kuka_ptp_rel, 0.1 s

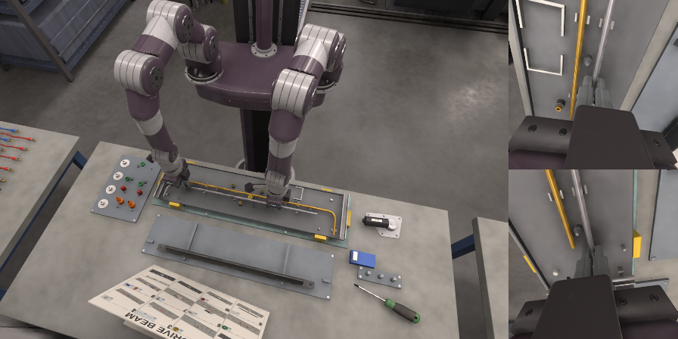R joints 14 38 48 92 -6 2 -91, 354 -262 60, -1 0 -100, 99 -11 0, 7. L joints -17 53 25 97 0 6 100, 394 88 60, -1 0 -100, 99 -11 -1, 7. Torso joints 889. Base. Camera 805 87 1015, -49 -8 -87, -12 99 -2

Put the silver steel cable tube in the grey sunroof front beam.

R: PTP_REL {A1 -0.06, A2 0.58, A3 -0.03, A4 -0.39, A5 0.07, A6 -0.16, A7 -0.01}
R: GRIP(0.0)
L: PTP_REL {A1 -0.04, A2 0.53, A3 -0.02, A4 -0.49, A5 -0.10, A6 -0.03, A7 0.13}
L: GRIP(0.0)
